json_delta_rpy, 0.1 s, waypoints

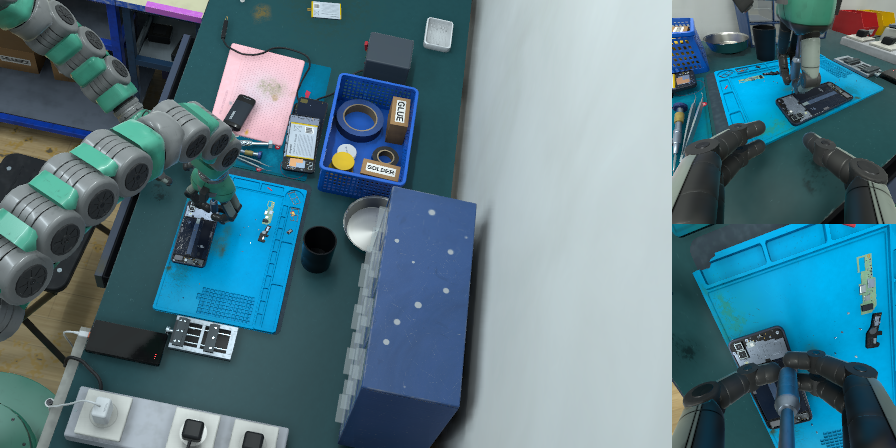R 665 166 39, 0 0 -100, 76 -65 0, 2, tips 0 -11 129, 12 7 130, -12 9 131. L 611 279 51, 47 -72 -52, -84 -54 0, 40, tips 0 29 145, 12 -28 146, -12 -28 147. Camera 455 -762 1531, 26 48 -84, 95 -29 13

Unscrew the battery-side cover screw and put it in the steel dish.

{"right": {"position": {"x": -0.7, "y": -3.6, "z": -4.8}, "rotation": {"roll": 0.5, "pitch": 0.2, "yaw": 35.2}, "grip": 0.00, "thumb": {"thumb_x": 0.0, "thumb_y": 1.6, "thumb_z": -1.7}, "index": {"index_x": 0.0, "index_y": -1.4, "index_z": -1.4}, "middle": {"middle_x": 0.0, "middle_y": -1.6, "middle_z": -1.0}}, "left": {"position": {"x": -0.2, "y": -0.1, "z": 0.3}, "thumb": {"thumb_x": 0.0, "thumb_y": 0.1, "thumb_z": 0.0}, "index": {"index_x": 0.0, "index_y": -0.1, "index_z": -0.1}, "middle": {"middle_x": 0.0, "middle_y": -0.1, "middle_z": -0.1}}}
